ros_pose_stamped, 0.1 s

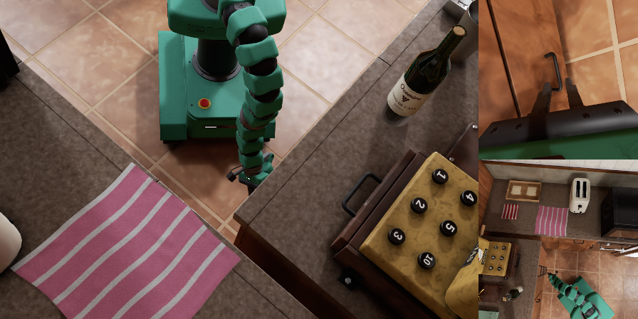R 593 104 230, 66 16 -74, -56 -56 -62, 28. Camera 1171 -200 1874, -41 14 -90, 8 99 12
pose: {position: {x: 0.5926, y: 0.1039, z: 0.2297}, orientation: {x: -0.838, y: 0.409, z: -0.277, w: 0.233}}
gripper: {position: 0.0283}

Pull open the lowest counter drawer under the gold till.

pose: {position: {x: 0.5982, y: 0.1058, z: 0.2234}, orientation: {x: -0.838, y: 0.408, z: -0.278, w: 0.233}}
